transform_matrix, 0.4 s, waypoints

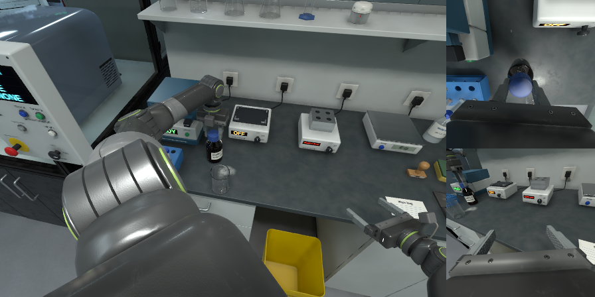R 653 127 117, 24 91 -34, 97 -26 0, 110. L 424 643 136, 0 0 -100, 64 -77 0, 45. Camera 98 69 738, 38 58 -72, 84 -54 0
right matrix: 0.089 0.965 0.245 0.653 0.330 -0.261 0.907 0.127 0.940 0.000 -0.342 0.117; gripper: 0.110
left matrix: 0.766 0.643 0.001 0.424 0.643 -0.766 -0.002 0.643 -0.001 0.002 -1.000 0.136; gripper: 0.045

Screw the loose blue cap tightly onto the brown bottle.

right matrix: 0.089 0.966 0.244 0.654 0.331 -0.260 0.907 0.128 0.939 0.000 -0.343 0.116
left matrix: 0.869 0.496 -0.002 0.424 0.496 -0.869 -0.004 0.643 -0.003 0.003 -1.000 0.136; gripper: 0.036
